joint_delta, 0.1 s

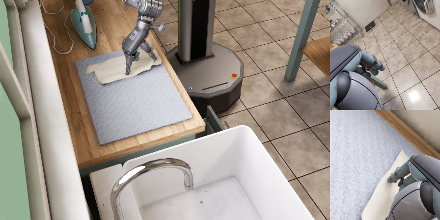R joints 14 36 94 8 -99 80, 578 -571 898, 4 15 -99, 19 -97 -14, 82, tips 18 -13 147, 18 122 148, 8 52 89, -12 48 78, -25 46 71. L joints 32 13 97 9 -91 10, 729 265 1006, 0 0 -100, -100 0 0, 114, tips 18 13 147, 25 -124 148, 5 -124 149, -15 -125 145, -33 -123 122. Torso joints 869. Camera 1721 -848 1879, -64 21 -73, 34 94 -3

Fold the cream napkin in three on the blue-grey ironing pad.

R483540508590535447501t500500500i500502500m500500499r500500500l500500499
